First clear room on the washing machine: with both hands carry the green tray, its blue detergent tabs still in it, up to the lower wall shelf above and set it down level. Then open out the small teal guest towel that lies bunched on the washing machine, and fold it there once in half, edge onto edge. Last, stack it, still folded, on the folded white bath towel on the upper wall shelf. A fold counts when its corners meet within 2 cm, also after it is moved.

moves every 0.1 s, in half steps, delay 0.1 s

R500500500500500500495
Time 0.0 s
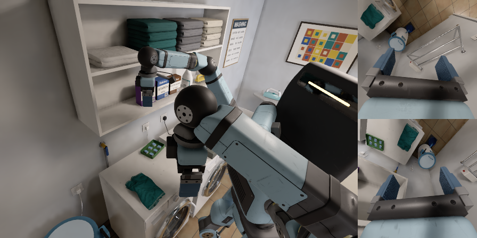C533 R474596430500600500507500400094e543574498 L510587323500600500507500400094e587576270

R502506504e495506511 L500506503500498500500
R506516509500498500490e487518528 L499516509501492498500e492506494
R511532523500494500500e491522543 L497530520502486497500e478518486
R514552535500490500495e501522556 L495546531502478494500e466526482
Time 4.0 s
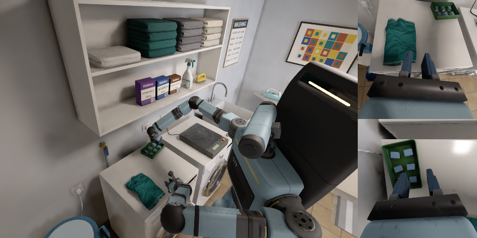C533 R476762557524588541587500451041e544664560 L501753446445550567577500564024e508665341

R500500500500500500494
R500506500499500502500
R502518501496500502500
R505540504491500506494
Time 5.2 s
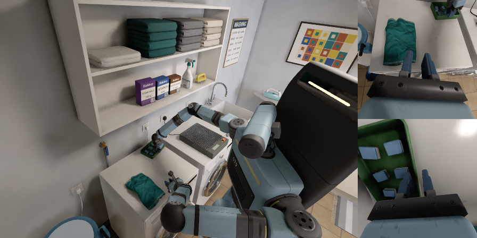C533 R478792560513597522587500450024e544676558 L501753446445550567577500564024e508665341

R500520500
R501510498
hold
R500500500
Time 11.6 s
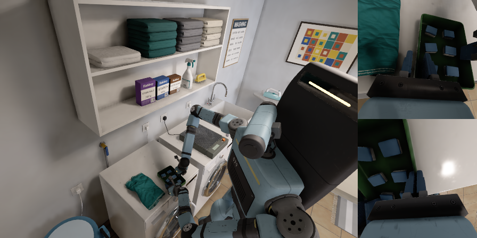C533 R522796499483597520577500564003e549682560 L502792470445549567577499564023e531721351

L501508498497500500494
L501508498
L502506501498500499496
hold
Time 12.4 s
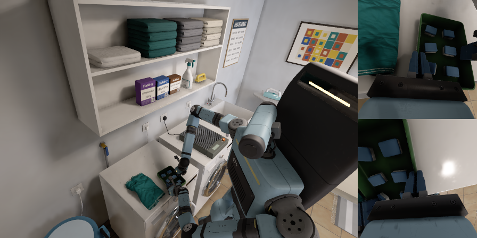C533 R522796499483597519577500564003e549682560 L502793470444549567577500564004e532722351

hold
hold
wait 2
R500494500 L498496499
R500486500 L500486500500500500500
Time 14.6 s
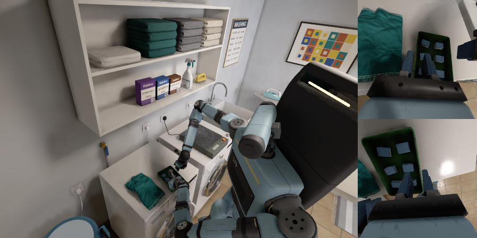C533 R521779499483597520577500564023e556675566 L501776470445549567577500564023e524711348

R503538502 L503538500
R503542502 L503542500
R500544500 L501544498
R500544500 L500544500
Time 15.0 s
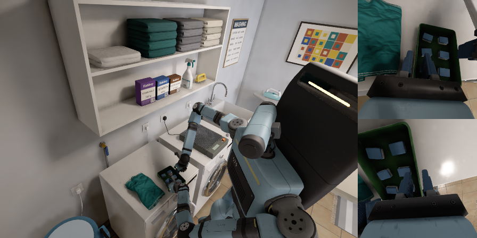C533 R522788500483597520577500564023e553679563 L502785470445550567577500564023e527717350

R500534500 L500536500
R500524500 L500524500
L500510500
R500506500
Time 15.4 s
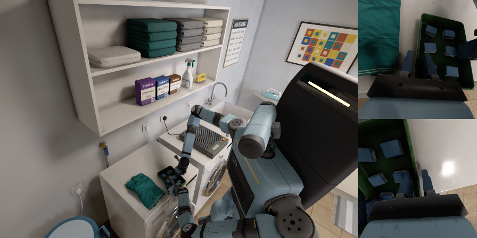C533 R522795499483597519577500564023e551683561 L502792470445550567577500564023e531721351

hold
R499506502501500498492 L500506500498500499492
hold
hold
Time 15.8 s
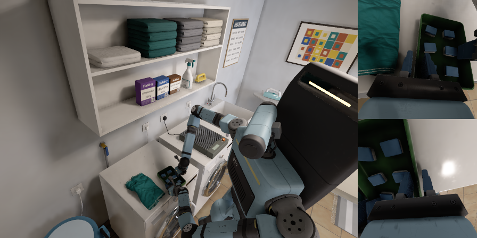C533 R522795499483597519577501564023e551683561 L502792470445550567577499564023e531722351

R499506502501500498493
R499504502 L498506499499500502494
R500502503500500500497
L500508497498500499497
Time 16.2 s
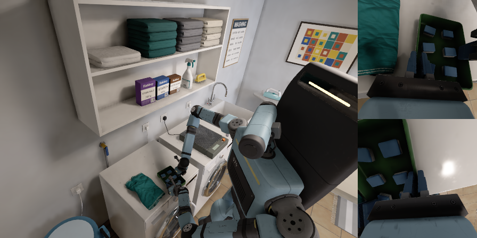C533 R522796499484597520577500564007e550683561 L502792470445549567577500564009e532722351

R500500500500500500497
L498506499497500500497
hold
hold
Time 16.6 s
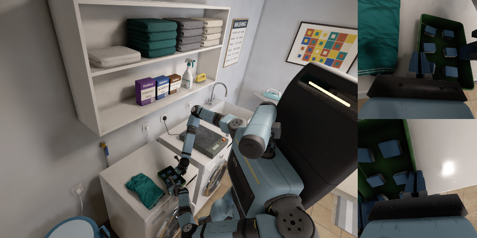C533 R522796499484597520577500564003e550683561 L502792470445550567577500564004e532722351

hold
R500494500 L498498499
R500486500e500490503 L500486500500500500500
R499472502e504480508 L499472502
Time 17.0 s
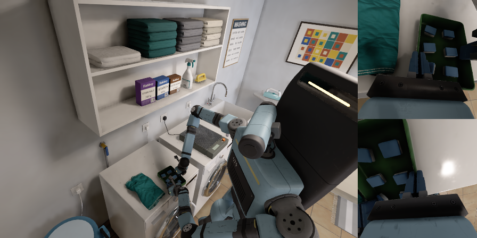C533 R522795499484597520577500564003e551683561 L502792470445550567577500564003e531722351

R500460500 L500460500
R498448499 L498448499
R496438499 L497438500
R493430500 L494428498
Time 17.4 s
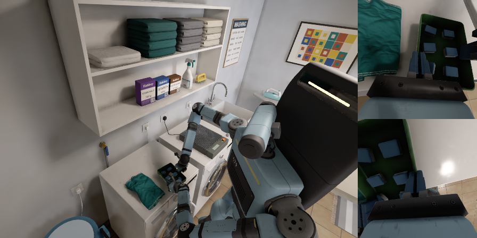C533 R522786499484597520577500564003e553678563 L502782470445550567577500564003e527717349

R487424498500498500500 L488422496500498500500
R478416496 L482416494
R472412494500498500500 L476412492502498501500
R466408492500496500500e515466511 L470408490502496501500
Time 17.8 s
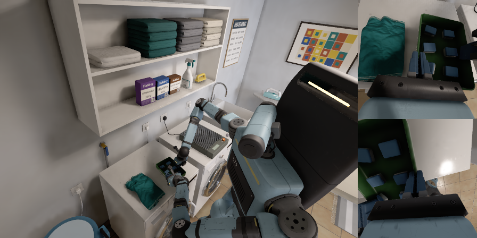C533 R518768499484597519576500565003e559671568 L499764469444550566576500565003e520705346

R462406492e509462509 L465406490
R460404490500496500500 L463404490500496500500
R460404490500496500500 L464404488
R462404492500496500500 L464404488502496501500
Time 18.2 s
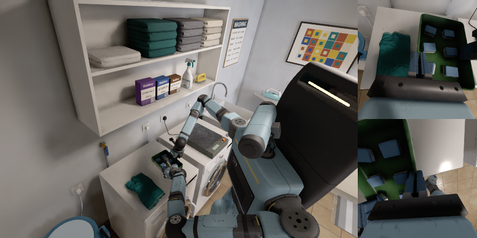C533 R510747497483597519574500567003e561664569 L491743467442550564574500567003e513690343

R460404493500496500500 L464404488502496501500
R459404492499496502500 L464402488500496500500
R459404492 L463404490500496500500
R460404490500496500500e486468492 L464404488502496501500
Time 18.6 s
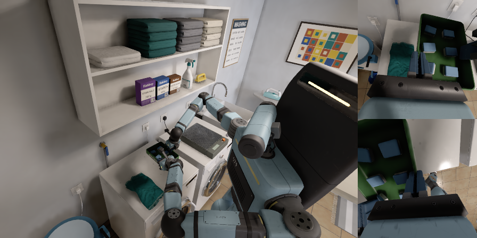C533 R501725495482597518572500570003e561659570 L483722464440550562572500570003e509674340

R460404490500496500500 L464404488502496501500
R460402490500496500500 L464402488502496501500
R462402492500496500500 L464402488502496501500
R460404493500496500500 L465402490500496500500
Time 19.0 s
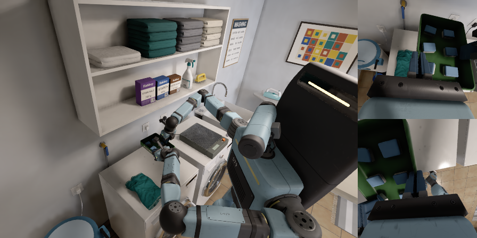C533 R492704493482597518569500572003e558652568 L476700462438550560570500572003e508658337

R459404492500496500500e476464485 L464404488500496500500
R460404490500496500500 L464404488502496501500
R460404490 L464404488502496501500
R459408492499496502500 L463408490502496501500
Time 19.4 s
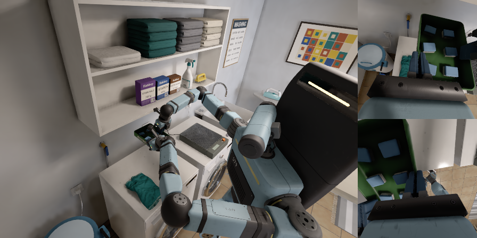C533 R483682492482597517567500574003e552645564 L468679460436550559567500574003e509643334

R455416497 L459414495502496501500
R449432505500498500500 L452430502
R442448512500498500500e477476481 L446448510500498500500
R434468519e480482483 L435468517
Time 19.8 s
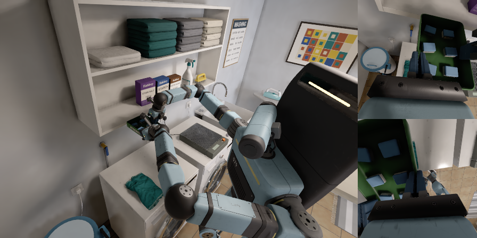C533 R473665491481597517565500576003e546639560 L458661459435550557566500575003e511632335

R428484527e477488481 L429484525500498503500
R423496530e474494478 L423496530
R421504534 L422502532
R424508533 L422506532
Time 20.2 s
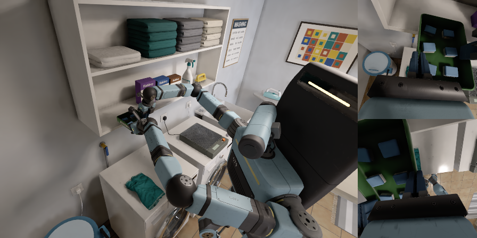C533 R456662497481597517565500576003e540636555 L442658465435550557565500576003e512632345

R426508533 L425508532
R437510528 L436510527
R450514521 L450514521
R467516515 L465516514
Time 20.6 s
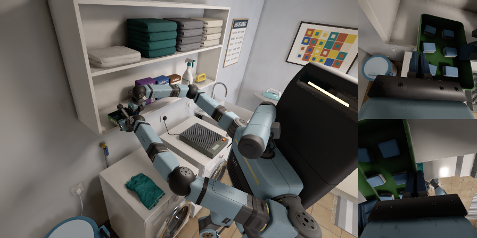C533 R441664504481597516565500576003e534637550 L427660472435550557565500576003e513641361

R479518509e493498492 L479518509
R489518505e498502499 L489518505
R499514502500500500500e499506502 L497514500
R500510500 L501510498
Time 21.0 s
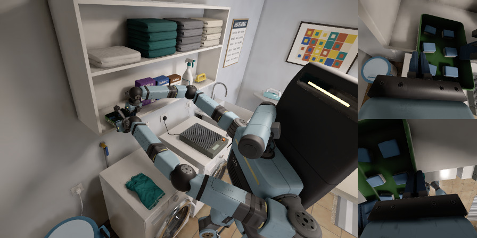C533 R437668506480597517565500576003e531637548 L422664473434550557565500576003e516646369

R500506500 L501508498
R502502501
hold
hold
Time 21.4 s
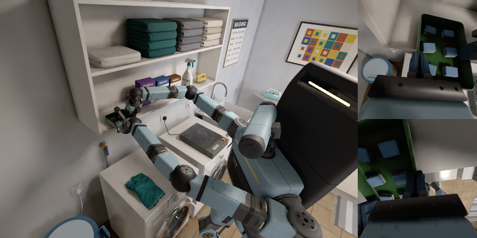C533 R437669506480597517565500576003e531638548 L423665473434549557565500576003e515646369

hold
L500500500
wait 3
L499502502500500500521
R497500500500500500500 L498500499
L502490497
L506476495
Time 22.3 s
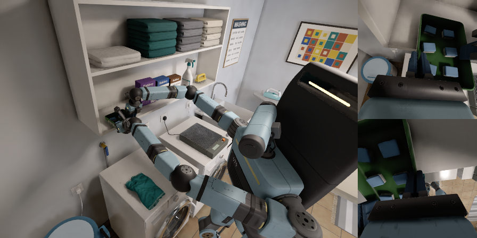C533 R437669506480597517565500576003e531638548 L423665473434549556565500576018e515646369

R498500503 L514464488
R492500511 L523462479
R482500524 L534474470
R471500536 L544490463
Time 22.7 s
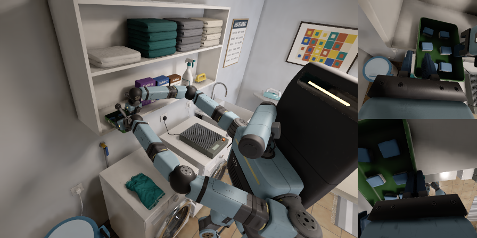C533 R436669507480597517565500576003e531638548 L426658471434549556565500576024e514641363

R466500542 L548498458e489468420
R466502542 L551502458e493470425
R468502544 L552504456
R467502545 L552504456
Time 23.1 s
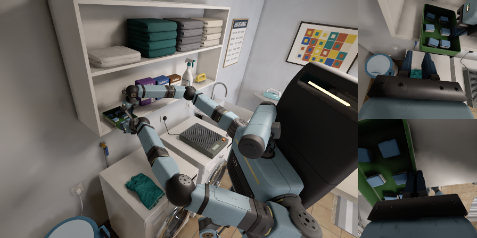C533 R429669516480597517565500576003e530639547 L436656462434549556565500576024e511635346

R464502546 L551504458
R465502544 L548504461
R472502534 L538504468
R482502524500500500521 L525502479
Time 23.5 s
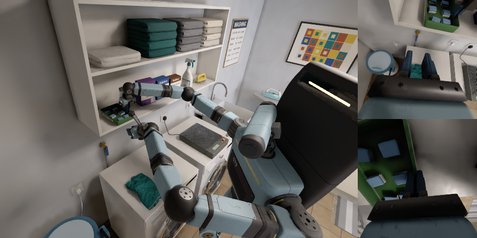C533 R422669526480597517565500576003e526640544 L447657452434549556565500576024e511631331

R491502513 L513502489
hold
hold
hold
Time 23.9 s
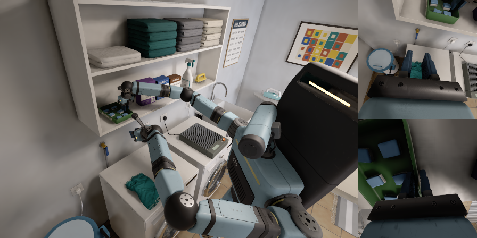C533 R419669529480597517565500576024e525640542 L451657449434549556565500576024e511631327

hold
hold
hold
hold
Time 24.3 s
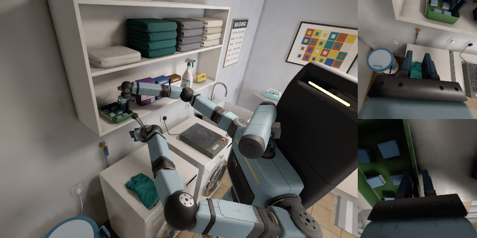C533 R419669529480597517565500576024e525640542 L451657449434549556565500576024e511631327

R500494500 L505504496
R500486500500500500505e504486498 L513508489500500500507
R506476495502500501500 L521516481
R515470489502500501512 L528526476498500499516
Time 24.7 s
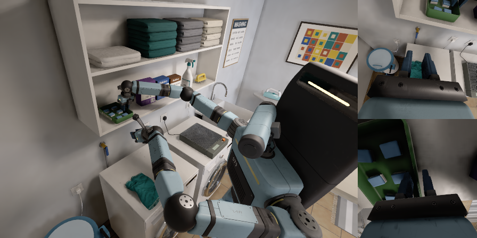C533 R419667529480597517565500576024e525639542 L453659448434549556565500576026e511631326

R531468478502500501500 L534540470
R547470470502500504507 L538554468498500496508
R564476457504500505500 L541566468495500494500
R581484447504500505507 L540572470493500492509
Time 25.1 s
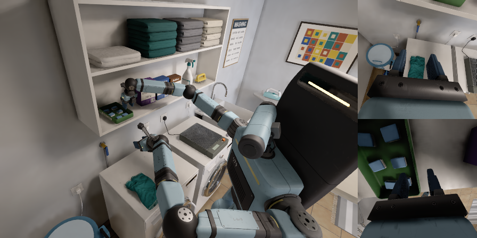C533 R427660523478596518565500576043e530636546 L460669441435552556565500576048e511634319

R591490440504500505500 L537578470493500492500
R597496435505500504507e544494535 L534580470494500491509
R598498433506500505500 L534584470494500491500
R598496433505500506506 L534582470493500492506
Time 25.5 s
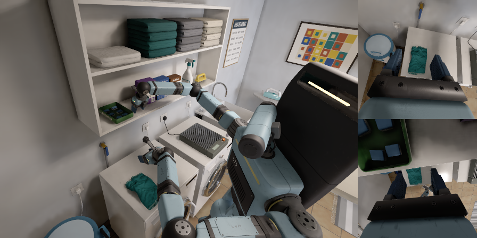C533 R448658510474594522565500576057e539636554 L469686434438558553565500576066e510641312

R594500435504502505500 L533582475491500491500
R587508439505502504506 L533582479491500491504
R568526448505500504500 L531578485495500494500
R549546454503500502506 L529576494496500495504
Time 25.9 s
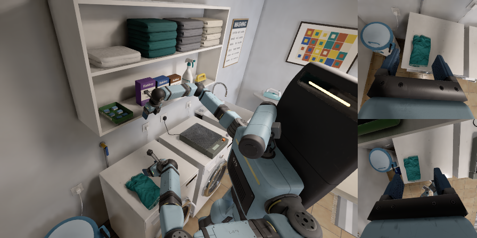C533 R467659496469591527565500576069e545636558 L476704429442564550565500576076e510649309

R525568466503500502500e496508499 L527572507496500495500
R502586477502500504505 L526570519498500496503
R486600485502500504500 L523568527
R475612489503500502506 L522568531500500500504
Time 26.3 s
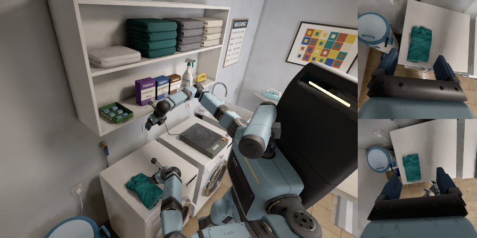C533 R471675489466590529565500576080e544639558 L482720431444567548565500576083e509660311

R469616492503498502500 L521564533
R469616492502500504504e475530487 L521564533500500500503
R470614493502500504500 L522564531
R470614493 L524564532
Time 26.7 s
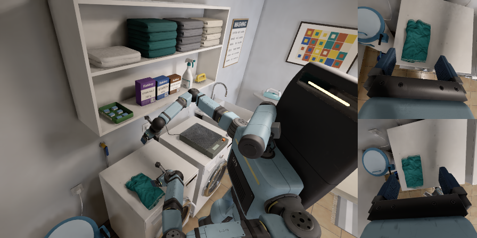C533 R465701487464588531565500576090e538646555 L487735438444567548565500576090e509671319

R470616498500500503500 L522562531
R469614505502500504503 L520562530500500500503
R467614511e474538478 L522560528
R468612516e477536478 L523558527e507528518
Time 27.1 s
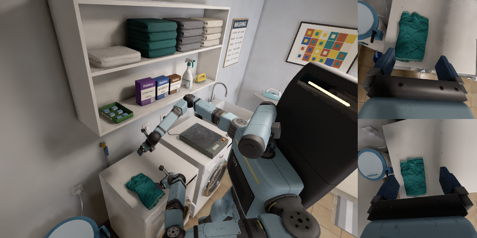C533 R458726487463587532565500576093e532656551 L492749445444567548565500576093e510683327

R470606520 L522556524e512538531
R471600523 L519550524e514542528
R475586521 L516544519
R480566517 L512532514
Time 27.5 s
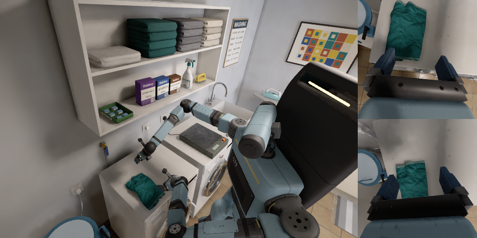C533 R452750492463587532565500576093e527665546 L496760450444567548565500576093e513692334

R486544512 L509522509
R491526509 L508514506
R495512504 L503506502
hold
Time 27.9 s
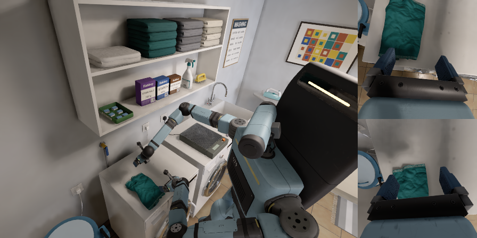C533 R449759494462587532565500576093e526670544 L498765452444567548565500576093e515696337

R500500500
hold
R500502500500500500492 L499502502500500500492
R503518500 L494514508497500498500
R506540499496500499500 L488530513491500496500
R508570499488498499492 L479554522483500493492
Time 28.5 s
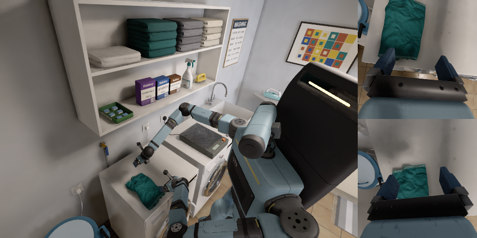C533 R449760494462587532565500576090e525671543 L497766453444568548565500576086e515696339

R511592498486498499492 L470572530478498489500
R514602498486500499492e498546486 L468576534477498488492e527530572
R514598498487500501492e497544483 L472574529478498489500e537548562
R510580497490500500492 L481564516486500492492e537556544
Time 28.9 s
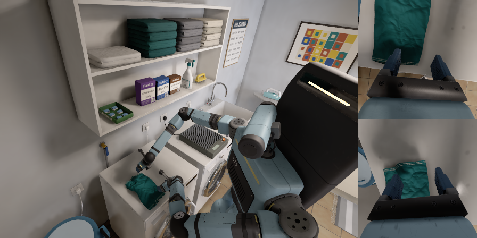C533 R451779494463590523565507576074e525680541 L491781459449578536565507576070e519700352

R507560498494500498492 L491552509491500496500e534550525
R503546500498500499492 L496546502496500499492e527538517
R503540500500500500493 L499540502
R500528500 L500528500
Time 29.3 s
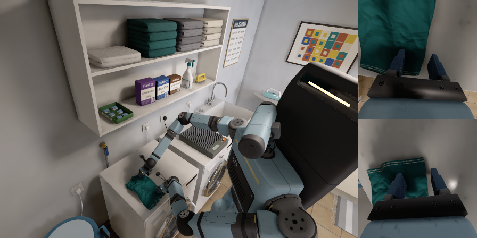C533 R453794493463591519565510575058e525688538 L489793461452583530565511575054e526710360

R500518500 L500518500
L501514498
hold
R499506502
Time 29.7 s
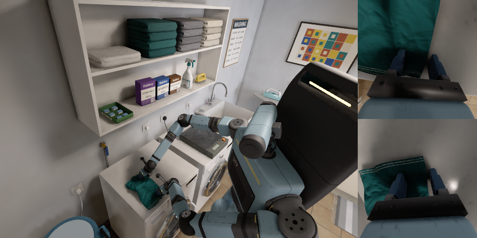C533 R453798493463591519565511575054e525690536 L488796461451582529565512575054e528712361

hold
hold
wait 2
R499504502500500500460 L500512500502500497460
R499504502500500500460 L500512500502500497460
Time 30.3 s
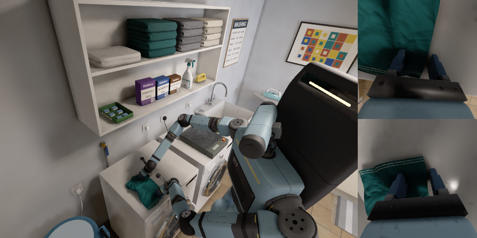C533 R453798493463591519565511575054e525690536 L488796461451582529565512575054e528712361

R499504502501500498460 L501512498502498497460
R499504502501500498490 L503512502502500497490
R499506502501500498490 L502516501501500496491
R498508503501500498492 L498514499501498496490
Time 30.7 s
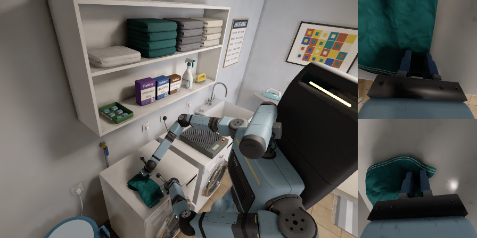C533 R453798493463591519565511575015e525690536 L489796462451582530565512575029e528712361

R498506503501500498490 L500514500502500497490
R499504502500500500490 L500516500501500498493
R500506503500500500495 L500514497501500498491
R498508503500500500493 L500516500502500497495
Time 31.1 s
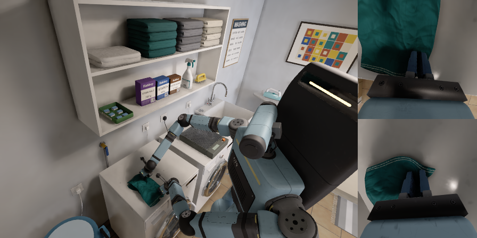C533 R453798493463591519565511576019e525690536 L489796462451582530565511575006e528712361

R496506502501500498492
R498506503501500498495 L500514497500498497495
hold
hold
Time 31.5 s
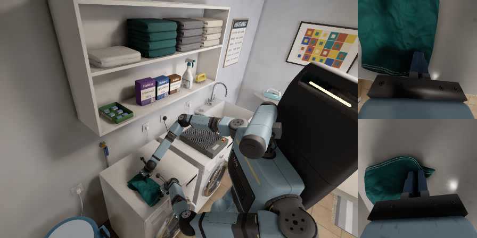C533 R453798493463591519564511576008e525690536 L489796462451582530565511576000e528712361

hold
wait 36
R498500503 L500508500
R498490503 L500496500
R499472502 L498480499
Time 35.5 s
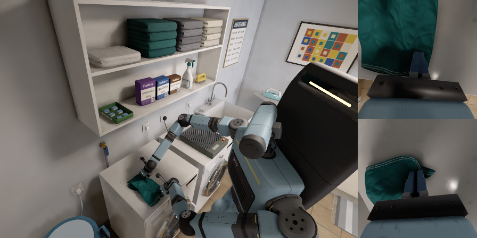C533 R453797493463591519564511576005e525690536 L489796462451582530564511576000e527712361

R499454502 L497460500
R500456500 L499456502
R501468498 L500468500
R501482498 L498482499
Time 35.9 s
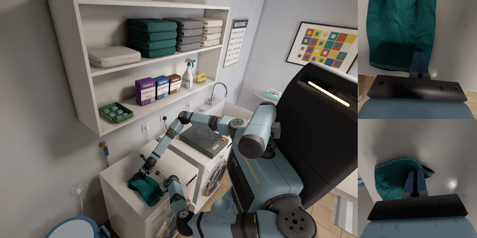C533 R453789493463591519564510576005e526685540 L488789462452583530564510576000e525708359

hold
hold
hold
R500500500 L500500500
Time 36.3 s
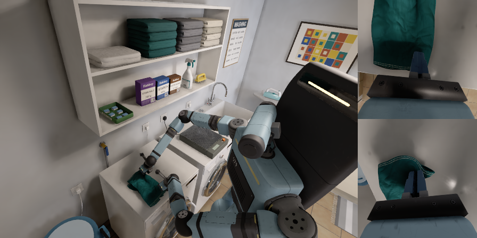C533 R453787493463591519565510576005e526684541 L488786462452583530564510576000e524707358

hold
R500500500 L500500500500500500520
L502502501
L505504504499500502539
L508508506
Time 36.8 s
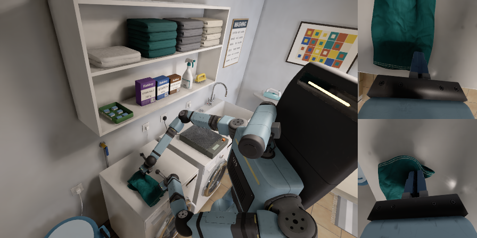C533 R453787493463591519564510576005e526684541 L488786462452583530564510576004e524707358

L509510509499500502534
L509512509498500503500
L507512508
L507516508497500500500
